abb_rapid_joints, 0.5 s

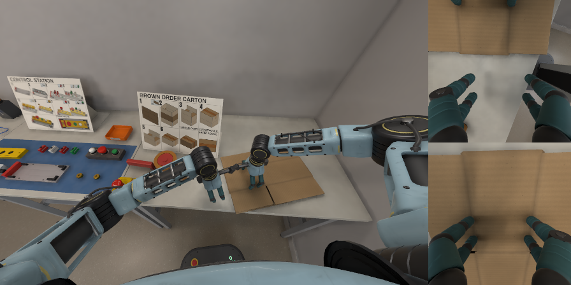R joints 89 47 -123 106 79 -59 57, 415 -209 873, -1 -2 -100, 100 9 -2, 84, tips 19 -49 131, 19 51 130, -19 51 130, -19 -48 130. L joints 41 15 -69 103 46 -92 81, 367 -39 908, 2 -18 -98, -99 -12 0, 81, tips 19 49 131, 19 -48 131, -19 -48 131, -19 49 131. Torso joints 790. Base. Head -6 50. Camera 129 -7 1486, 64 -7 -77, -10 -99 0
T_ROB_R: MoveAbsJ [88.9,46.8,-122.7,106.1,78.9,-59.5,57.2], vmax, fine, tool0;
T_ROB_R: g_MoveTo 84.0;
T_ROB_R: Set_thumb [18.7,-49.0,130.9];
T_ROB_R: Set_index [18.6,51.2,130.4];
T_ROB_R: Set_middle [-18.6,51.2,130.3];
T_ROB_R: Set_ring [-18.6,-47.7,130.4];
T_ROB_L: MoveAbsJ [41.5,15.3,-69.4,103.1,46.3,-92.1,80.7], vmax, fine, tool0;
T_ROB_L: g_MoveTo 80.6;
T_ROB_L: Set_thumb [18.6,48.8,131.2];
T_ROB_L: Set_index [18.6,-48.0,131.4];
T_ROB_L: Set_middle [-18.6,-48.0,131.4];
T_ROB_L: Set_ring [-18.6,48.8,131.0];
Set_torso [789.8];
Set_base [0.0,0.0,0.0];
Set_head [-6.0,50.0];

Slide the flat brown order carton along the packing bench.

T_ROB_R: MoveAbsJ [93.6,59.5,-123.5,117.3,77.9,-60.9,54.1], vmax, fine, tool0;
T_ROB_R: g_MoveTo 76.1;
T_ROB_R: Set_thumb [18.7,-48.8,131.0];
T_ROB_R: Set_index [18.6,44.9,131.4];
T_ROB_R: Set_middle [-18.6,44.1,132.3];
T_ROB_R: Set_ring [-18.6,-51.1,132.1];
T_ROB_L: MoveAbsJ [41.6,15.3,-69.3,103.5,46.4,-92.5,80.9], vmax, fine, tool0;
T_ROB_L: g_MoveTo 81.5;
T_ROB_L: Set_thumb [18.6,48.7,130.8];
T_ROB_L: Set_index [18.6,-49.2,130.8];
T_ROB_L: Set_middle [-18.6,-49.2,130.8];
T_ROB_L: Set_ring [-18.6,49.0,130.8];
Set_torso [788.3];
Set_base [-0.2,0.0,0.0];
